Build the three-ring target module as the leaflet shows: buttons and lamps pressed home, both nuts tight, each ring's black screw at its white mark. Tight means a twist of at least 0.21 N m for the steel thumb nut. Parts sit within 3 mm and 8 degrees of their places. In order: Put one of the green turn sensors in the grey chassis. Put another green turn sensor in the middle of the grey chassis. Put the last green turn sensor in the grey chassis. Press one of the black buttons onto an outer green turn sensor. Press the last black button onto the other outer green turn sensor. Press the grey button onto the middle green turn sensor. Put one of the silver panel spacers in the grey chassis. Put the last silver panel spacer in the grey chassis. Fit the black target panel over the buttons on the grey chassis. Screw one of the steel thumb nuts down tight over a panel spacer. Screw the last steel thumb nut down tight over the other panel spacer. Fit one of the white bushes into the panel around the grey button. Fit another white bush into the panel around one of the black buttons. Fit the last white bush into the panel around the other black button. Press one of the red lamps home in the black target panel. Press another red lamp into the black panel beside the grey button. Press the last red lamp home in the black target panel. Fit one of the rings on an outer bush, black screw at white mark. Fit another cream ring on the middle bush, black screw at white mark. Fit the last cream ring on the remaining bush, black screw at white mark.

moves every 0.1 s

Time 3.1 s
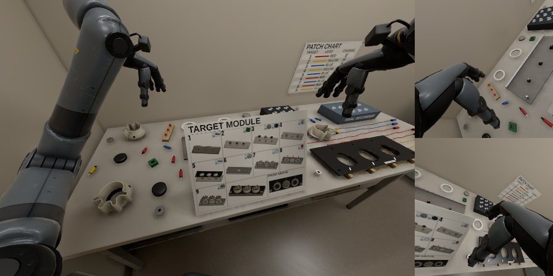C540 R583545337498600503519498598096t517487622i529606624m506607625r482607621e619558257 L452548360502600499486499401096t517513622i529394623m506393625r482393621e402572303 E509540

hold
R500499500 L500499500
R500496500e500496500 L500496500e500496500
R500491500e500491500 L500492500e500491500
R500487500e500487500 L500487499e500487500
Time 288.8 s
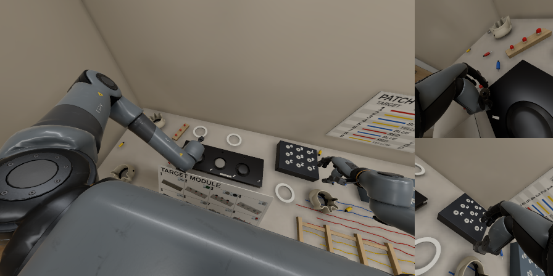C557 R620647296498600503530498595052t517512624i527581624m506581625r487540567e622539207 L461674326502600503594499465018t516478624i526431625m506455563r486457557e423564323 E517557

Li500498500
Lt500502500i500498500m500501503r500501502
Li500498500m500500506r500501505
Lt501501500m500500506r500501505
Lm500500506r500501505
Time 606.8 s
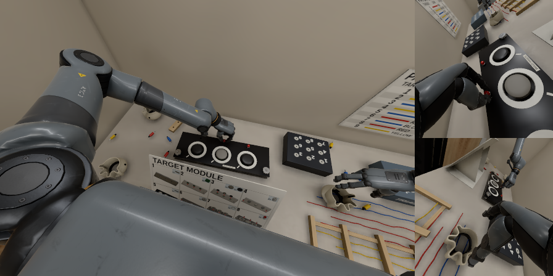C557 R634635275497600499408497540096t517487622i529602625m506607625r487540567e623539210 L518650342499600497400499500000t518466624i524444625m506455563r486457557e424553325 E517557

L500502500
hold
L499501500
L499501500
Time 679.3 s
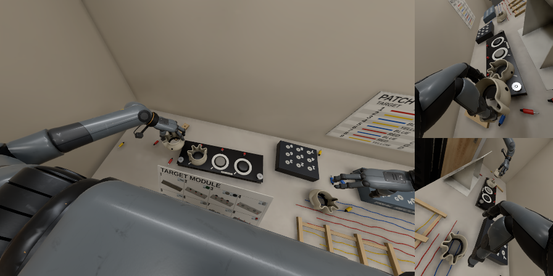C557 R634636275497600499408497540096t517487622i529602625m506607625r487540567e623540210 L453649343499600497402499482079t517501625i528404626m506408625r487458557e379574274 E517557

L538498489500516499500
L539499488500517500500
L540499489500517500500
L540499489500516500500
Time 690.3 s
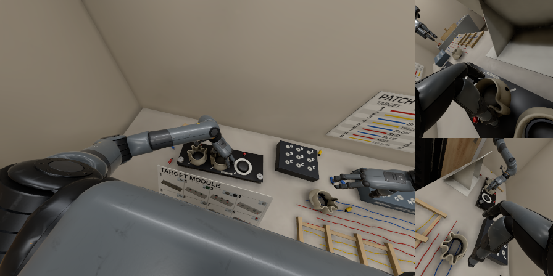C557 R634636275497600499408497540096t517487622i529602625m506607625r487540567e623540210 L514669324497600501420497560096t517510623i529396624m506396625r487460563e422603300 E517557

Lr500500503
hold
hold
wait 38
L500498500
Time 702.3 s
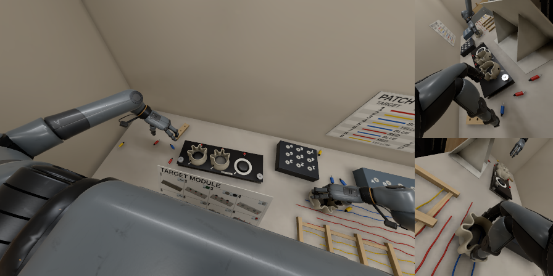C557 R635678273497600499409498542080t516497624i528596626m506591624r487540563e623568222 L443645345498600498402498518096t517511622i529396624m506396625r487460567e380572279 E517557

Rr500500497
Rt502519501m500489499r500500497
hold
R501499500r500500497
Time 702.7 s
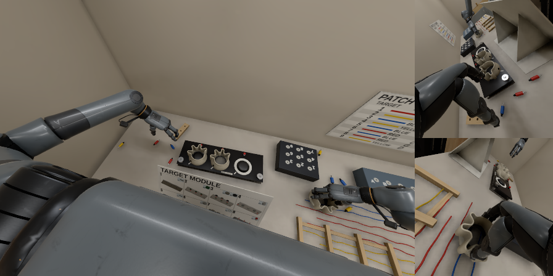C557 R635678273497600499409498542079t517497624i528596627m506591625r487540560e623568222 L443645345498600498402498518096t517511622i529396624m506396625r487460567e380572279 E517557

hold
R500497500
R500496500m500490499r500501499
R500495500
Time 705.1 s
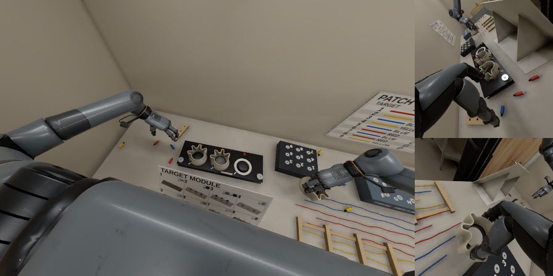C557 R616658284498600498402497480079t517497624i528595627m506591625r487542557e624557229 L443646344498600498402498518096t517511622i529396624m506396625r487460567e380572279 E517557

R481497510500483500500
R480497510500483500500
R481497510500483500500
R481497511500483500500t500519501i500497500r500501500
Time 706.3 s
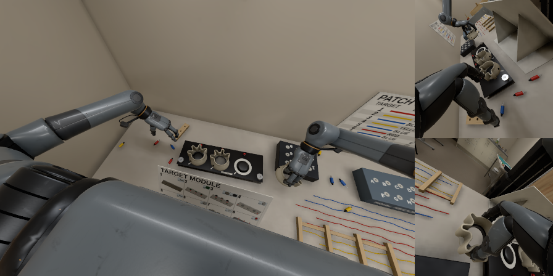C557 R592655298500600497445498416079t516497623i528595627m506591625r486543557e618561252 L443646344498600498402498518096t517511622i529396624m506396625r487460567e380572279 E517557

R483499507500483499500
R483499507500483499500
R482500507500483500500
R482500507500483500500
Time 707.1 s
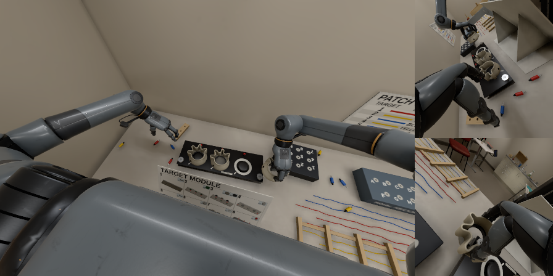C557 R578655304502600498492498400079t516497623i528595627m506590625r486543557e608561267 L443646344498600498402498518096t517511622i529396624m506396625r487460567e380572279 E517557

R483499507500483499500
R483499507500483500500
R482500507500483500500
R482501507500484500500
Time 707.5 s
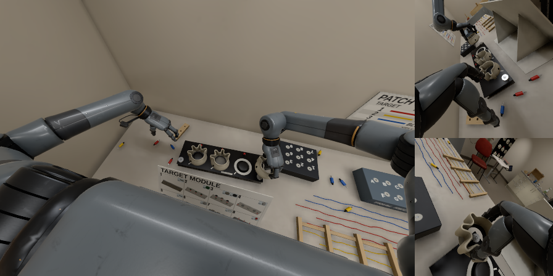C557 R570655308503600498518498402079t516497623i528595627m506590625r486543557e602561274 L443646344498600498402498518096t517511622i529396624m506396625r487460567e380572279 E517557

R482500507500484500500
R483499507501483500500
R483500507501483500500
R483500507500483499500
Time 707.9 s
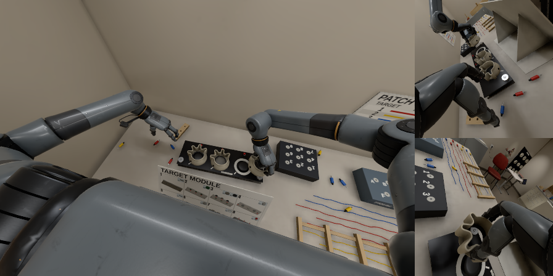C557 R561655312504600500546498411079t516497623i528595627m506590625r486543557e596561280 L443646344498600498402498518096t517511622i529396624m506396625r487460567e380572279 E517557

R483499507500483499500
R483500506500483500500
R482500506500483500500
R483501506500484500500
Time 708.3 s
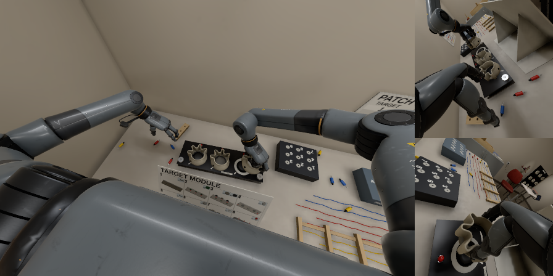C557 R553655315504600500567498426079t516497623i528595627m506590625r486543557e588561285 L443646344498600498402498518096t517511622i529396624m506396625r487460567e380572279 E517557

R485505505500486500500
R486510504501488500500
R489515503501492500500
R492518502500496500500
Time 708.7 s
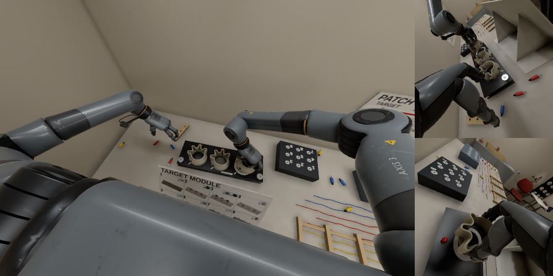C557 R548661317504600501578498437079t517497623i528595627m506591625r486543557e582563288 L443646344498600498402498518096t517511622i529396624m506396625r487460567e381572279 E517557

R495515501500498500500
R497511500
R499506500
hold
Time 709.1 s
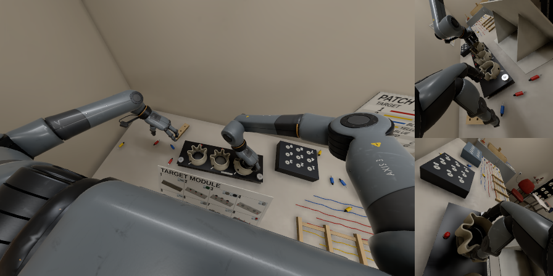C557 R546665317504600501578498438079t517497623i528595627m506591625r486543557e579567289 L443646344498600498402498518096t517511622i529396624m506396625r487460567e380572279 E517557

hold
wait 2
R499500501
R498501501
hold
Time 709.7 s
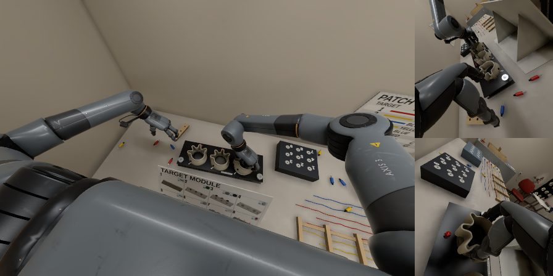C557 R546665318504600501578498438079t517497623i528595627m506591625r486543557e578567289 L443646344498600498402498518096t517511622i529396624m506396625r487460567e380572279 E517557

R499501500
R500502501
R500503500
R500502500
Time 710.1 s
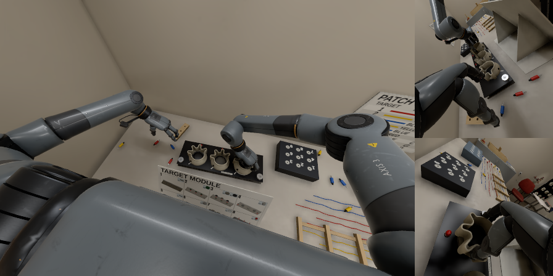C557 R546666318504600501578498438079t517497623i528595627m506591625r486543557e577568289 L443646344498600498402498518096t517511622i529396624m506396625r487460567e380572279 E517557

R500502500
hold
R500501500
R500501500
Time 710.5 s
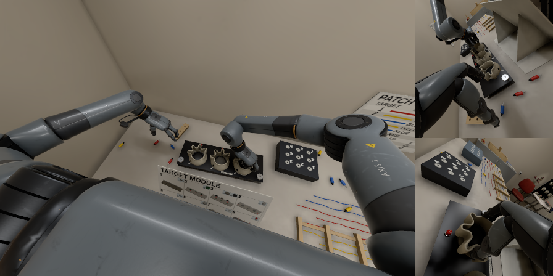C557 R546667318504600501578498438079t517497623i528595627m506591625r486543557e577568289 L443646344498600498402498518096t517511622i529396624m506396625r487460567e380572279 E517557

hold
R500501500
R500502500
hold
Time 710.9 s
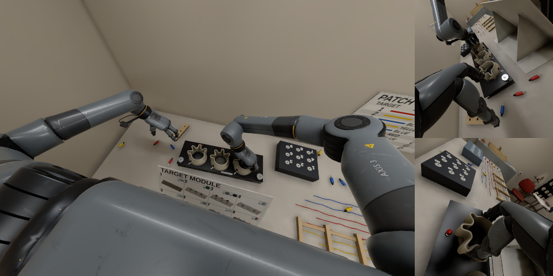C557 R546668318504600501578498438079t517497623i528595627m506591625r486543557e577568289 L443646344498600498402498518096t517511622i529396624m506396625r487460567e380572279 E517557

R501501499
R501502500
R500503500
R500500500
hold
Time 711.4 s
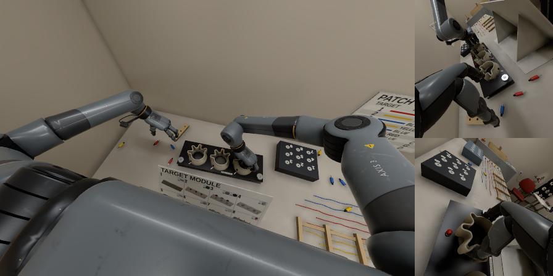C557 R546668318504600502578498438079t517497623i528595627m506590625r486543557e577568289 L443646345498600498402498518096t517511622i529396624m506396625r487460567e380572279 E517557

hold
hold
Ri501498500m499490499
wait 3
R501501499
hold
R501501499
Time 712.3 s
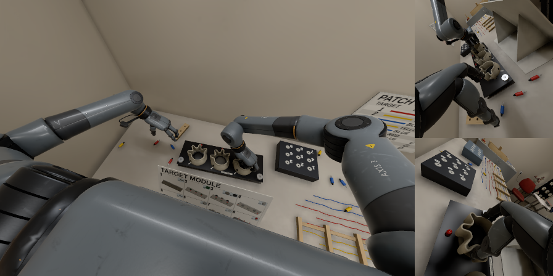C557 R546668318504600502578498438079t517497623i528595627m506590625r486543557e577568289 L443646344498600498402498518096t517511622i529396624m506396625r487460567e381572279 E517557

R501501499
R502502499
hold
R500500499
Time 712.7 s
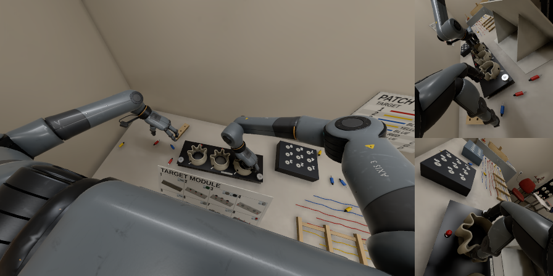C557 R546668318504600502578498438079t517497623i528595627m506590625r486543557e577569288 L443646344498600498402498518096t517511622i529396624m506396625r487460567e380572279 E517557

hold
R500500500
R500501500
R500502500
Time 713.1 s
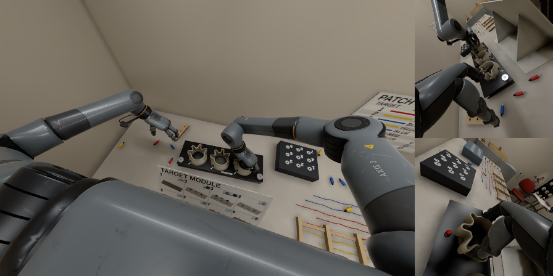C557 R546669318504600501578498438079t517497623i528595627m506590625r486543557e577569288 L443646344498600498402498518096t517511622i529396624m506396625r487460567e380572279 E517557

R500502500
R500502500
hold
R500501500
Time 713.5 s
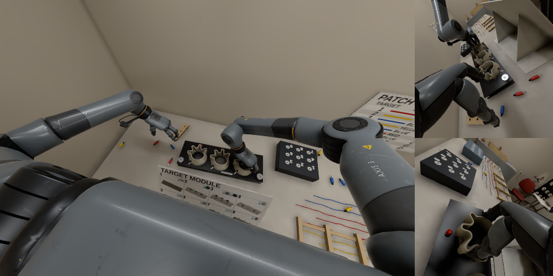C557 R546670318504600501578498438079t517497623i528595627m506591625r486543557e577570288 L443646344498600498402498518096t517511622i529396624m506396625r487460567e380572279 E517557

hold
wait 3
R500500500
R500501500
Ri501498500m499490499
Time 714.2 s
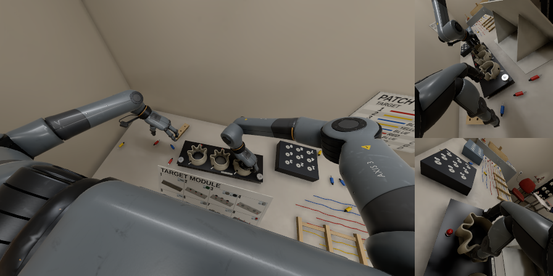C557 R546670318504600501578498438079t517497623i528595627m506590625r486543557e576570288 L443646344498600498402498518096t517511622i529396624m506396625r487460567e380572279 E517557

R500501499i501498500m499490499
Ri501498500m499490499
R500501500i501498500m499490499
R500502500i501498500m499490499
Ri501498500m499490499
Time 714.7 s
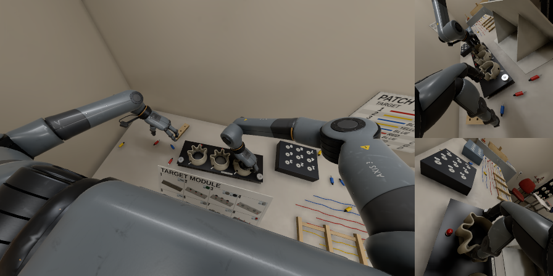C557 R546670318504600501578497438079t517497623i528596627m506590625r486543557e576570289 L443646345498600498402498518096t517511622i529396624m506396625r487460567e380572279 E517557

R500500500i501498500m499490499
Ri501498500m499490499
R501500500i501498500m499490499
Ri501498500m499490499
Ri501498500m499490499
Ri501498500m499490499
Ri501498500m499490499
R500501500i501498500m499490499
Ri501498500m499490499
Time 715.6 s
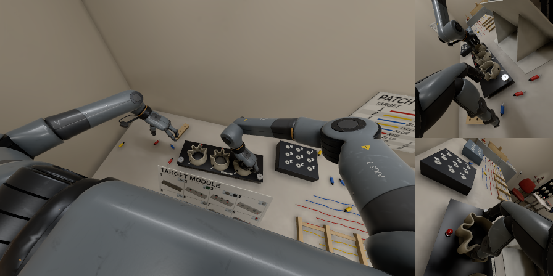C557 R546670318504600501578498438079t517497623i528596627m506590625r486543557e576570288 L443646344498600498402498518096t517511622i529396624m506396625r487460567e380572279 E517557

R500502500i501498500m499490499
Ri501498500m499490499
Ri501498500m499490499
Ri501498500m499490499
Ri501498500m499490499
Ri501498500
Ri501499500
Ri501499500
Ri501499500
Ri501498500
R500500500500500500500i501498500
Ri501498500
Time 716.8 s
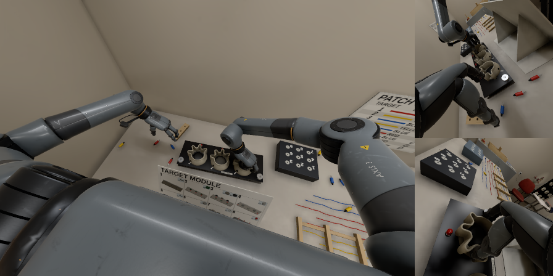C557 R546670318505600501578497438079t517497623i528596627m506590625r486543557e576570289 L443646345498600498402498518096t517511622i529396624m506396625r487460567e380572279 E517557

Ri502499500m499490499
Ri502499500m499490499
R500500500500500500500i502499500m499490499
Ri502498500m499490499
Ri502499500m499490499
Ri502499500m499490499
Rt500518502i501499500m499491500
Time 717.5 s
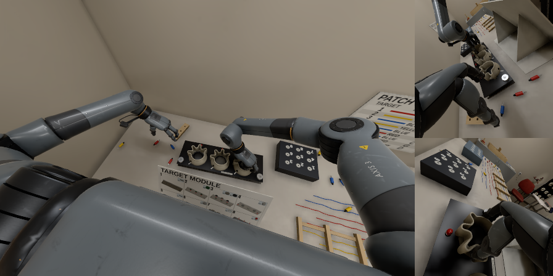C557 R546670318505600501578497438079t517497623i528596627m506591625r486543557e576570289 L443646344498600498402498518096t517511622i529396624m506396625r487460567e380572279 E517557

R500501500t500508501i501500500m500496500
R501502500501500501500t500499500m500500499
Rt500494499i500504499m500504500
Rt500493499i501506498m500506500r500499501
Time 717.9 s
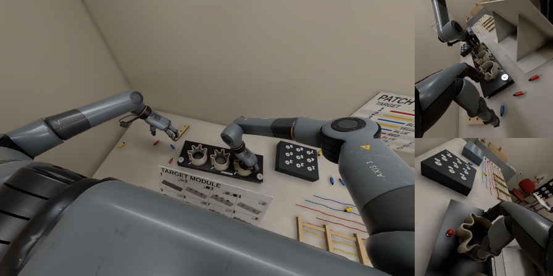C557 R546670318505600501578497438081t517496623i528595627m506593624r486543557e577570289 L443646345498600498402498518096t517511622i529396624m506396625r487460567e381572279 E517557

R500504499500500501500t500493499i501508498m500511500r500498504
Rt500494499i501508498m500511500r500498506
Ri501507498r500498506
Ri500504499r500499506
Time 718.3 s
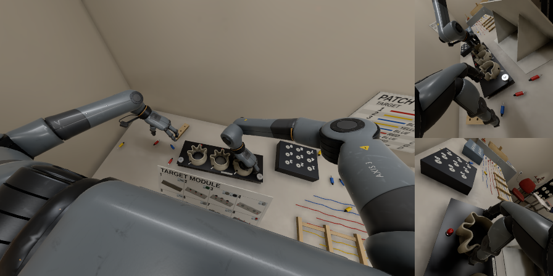C557 R546671318504600501578498438096t516489622i529604624m506605625r487540563e576570288 L443646344498600498402498518096t517511622i529396624m506396625r487460567e380572279 E517557

Ri500502499
Ri500499500
Ri500501500
hold
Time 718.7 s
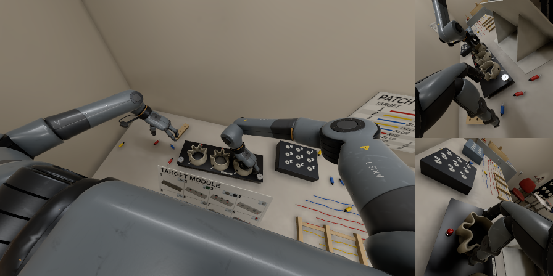C557 R546671318504600501578498438096t516489622i529601625m506605625r487540566e576570288 L443646344498600498402498518096t517511622i529396624m506396625r487460567e380572279 E517557

hold
hold
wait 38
R500498499
R500497499
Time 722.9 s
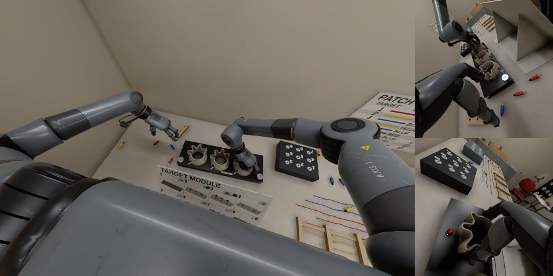C557 R546670318504600501578498438096t516489622i529603624m506605625r487540566e576570288 L443646344498600498402498518096t517511622i529396624m506396625r487460567e380572279 E517557

R500494500
R500490500
R500486500
R500484500
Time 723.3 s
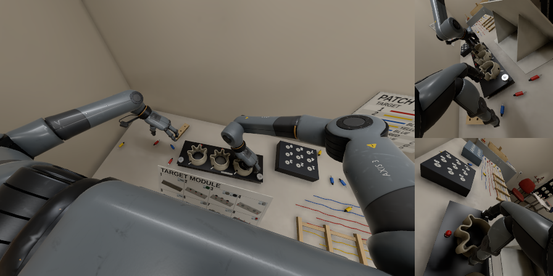C557 R546666318504600502578498438096t516489622i529603624m506605625r487540566e578567288 L443646344498600498402498518096t517511622i529396624m506396625r487460567e380572279 E517557

R500487500
hold
hold
hold
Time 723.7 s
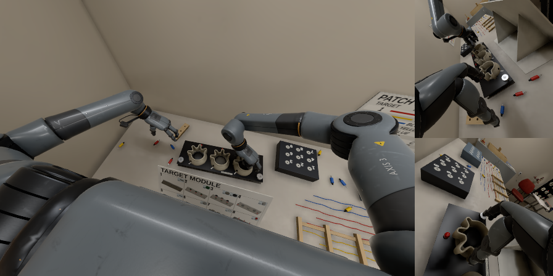C557 R546663318504600502578498438096t516489622i529603624m506605625r487540566e579565289 L443646344498600498402498518096t517511622i529396624m506396625r487460567e380572279 E517557

R500490500t500499500i500502499m500501500
R501480500t500498500i500503499m500502500
R506476498500504500500m500502500
R512477496500507500500
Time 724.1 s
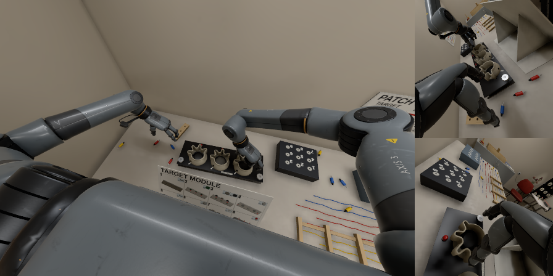C557 R547656317504600502577498436096t516487622i529605624m506606625r487540566e582561288 L443646344498600498402498518096t517511622i529396624m506396625r487460567e381572279 E517557

R517480494500510500500
R520485493500511500500
R522490492499513500500
R523494490499515500500
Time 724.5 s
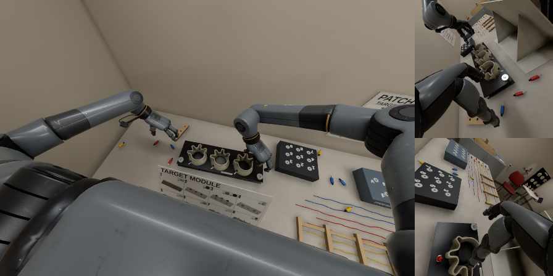C557 R556649314504600501565498424096t516487622i529606623m506607625r487540566e591557284 L443646344498600498402498518096t517511622i529396624m506396625r487460567e380572279 E517557

R525496490499515500500
R526496491500515500500
R525497492500515501500
R526497492500515501500
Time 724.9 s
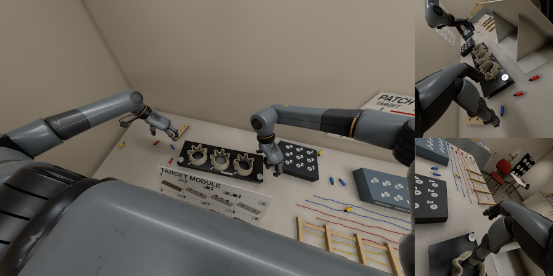C557 R566648310504600500548498412096t516487622i529606623m506607625r487540566e601555277 L443646344498600498402498518096t517511622i529396624m506396625r487460567e380572279 E517557

R526497491499515500500
R527497490499516500500
R526497490500515500500
R524497490500515500500
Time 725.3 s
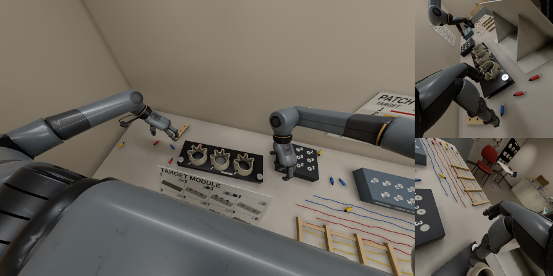C557 R578646306503600499526498403096t516487622i529606623m506607625r487540566e608554269 L443646344498600498402498518096t517511622i529396624m506396625r487460567e380572279 E517557

R522497492500513500500
R519497494500511500500
R514498495500508500500
R508499497500505500500
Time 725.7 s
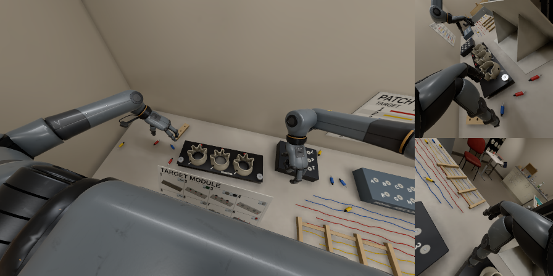C557 R587645302503600498508498400096t516487622i529606623m506607625r487540566e613553262 L443646345498600498402498518096t517511622i529396624m506396625r487460567e380572279 E517557

R504499499
R501499500500501500500
R500500500
hold
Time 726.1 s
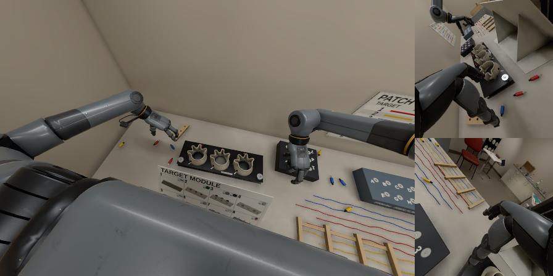C557 R588645302502600498504498400096t516487622i529606623m506607625r487540566e614553261 L443646344498600498402498518096t517511622i529396624m506396625r487460567e380572279 E517557

hold
hold
hold
hold
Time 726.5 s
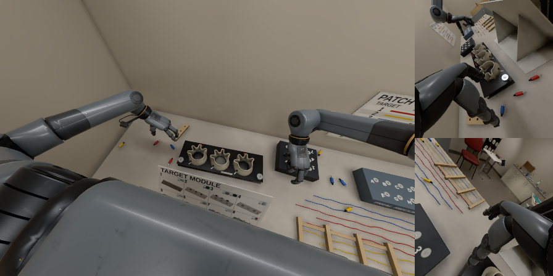C557 R588645302502600498504498400096t516487622i529606623m506607625r487540566e614553261 L443646344498600498402498518096t517511622i529396624m506396625r487460567e380572279 E517557

hold
hold
hold
hold
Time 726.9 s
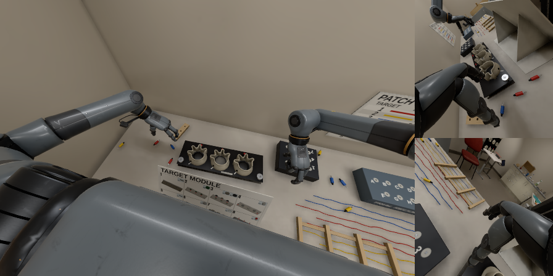C557 R588645302502600498504498400096t516487622i529606623m506607625r487540566e614553261 L443646344498600498402498518096t517511622i529396624m506396625r487460567e380572279 E517557

done
